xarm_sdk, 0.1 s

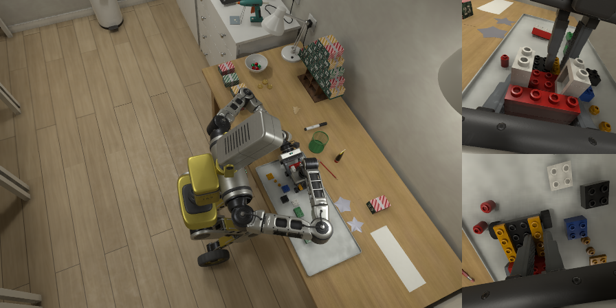R 386 -63 55, 0 3 -100, -99 -15 0, 15. L 402 -9 41, 14 -94 -31, -99 -15 0, 64. Base. Camera -115 -569 1454, 14 46 -88, 97 -24 2
right.set_servo_cartesian([385.7, -63.1, 55.2, -179.9, 1.5, -81.3])
right.set_gripper_position(113)
left.set_servo_cartesian([401.8, -9.2, 40.9, -179.6, -71.9, -81.7])
left.set_gripper_position(491)
base.move(0.0, 0.0, 0.0)

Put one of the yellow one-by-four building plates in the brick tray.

right.set_servo_cartesian([385.5, -66.6, 64.3, -179.7, 7.8, -81.3])
right.set_gripper_position(0)
left.set_servo_cartesian([401.6, -9.8, 40.7, -179.3, -72.0, -82.0])
left.set_gripper_position(413)
